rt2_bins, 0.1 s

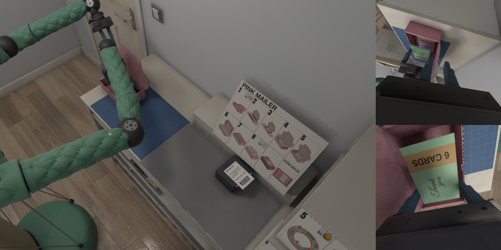R 817 145 101, 0 0 -100, -100 2 0, 94. L 910 306 196, -8 -65 -75, 100 -3 -8, 26. Base. Camera 364 -914 1253, 38 41 -83, 73 -68 0

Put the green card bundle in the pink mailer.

0 128 128 125 128 128 128 70 128 128 128 128 128 128 194 128 128 128
